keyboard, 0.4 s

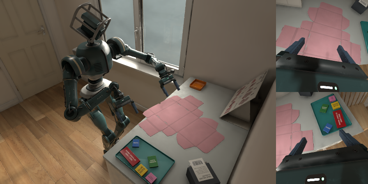R -88 762 799, 44 70 -56, -78 0 -62, 110. L 227 761 1040, 44 70 -57, -79 -1 -62, 110. Base. Camera 920, -2 59 81, 100 4 0

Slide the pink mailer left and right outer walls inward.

B 42 62 -0.9
